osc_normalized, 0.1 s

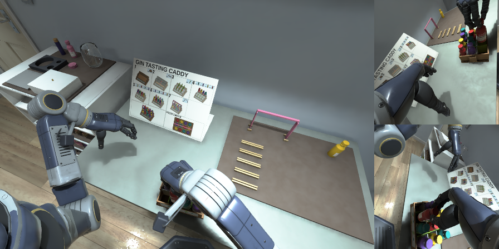R 288 73 174, 1 1 -100, 69 72 1, 15, tips 15 29 124, 24 60 126, 6 59 126, -10 43 56, -22 42 51. L 428 300 183, 0 0 -100, -50 87 0, 96, tips 15 12 123, 21 -106 124, 4 -106 125, -13 -107 122, -28 -104 102. Base. Camera 109 11 710, 63 8 -78, 12 -99 0

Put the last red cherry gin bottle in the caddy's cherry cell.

[-0.001, 0.002, -0.017, 0.001, -0.011, -0.001, 0.99, 0.000, 0.000, 0.000, 0.000, 0.000, 0.000, 0.000, 0.000, 0.000, 0.000, 0.000, 0.000, 0.000, 0.000, 0.000, 0.000, 0.000, 0.000, 0.000, 0.000, 0.000, -1.00, 0.000, 0.000, 0.000, 0.000, 0.000, 0.000, 0.000, 0.000, 0.000, 0.000, 0.000, 0.000, 0.000, 0.000, 0.000, 0.000, 0.000, 0.000]
